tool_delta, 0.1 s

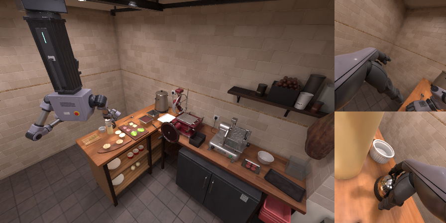R -766 1229 1646, 0 100 0, -100 0 -6, 84, tips 15 -3 125, 25 95 126, 5 96 125, -15 97 122, -38 93 108. L -1068 898 1504, 72 41 55, 47 30 -83, 96, tips 15 12 123, 26 -105 124, 5 -106 125, -16 -106 122, -40 -102 103. Base. Camera 2211, 1 50 86, 100 -3 0

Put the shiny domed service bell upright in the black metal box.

R500500500500500500482t500511500i499490500m500489500r501489500l502490502 L500500500 B500500500
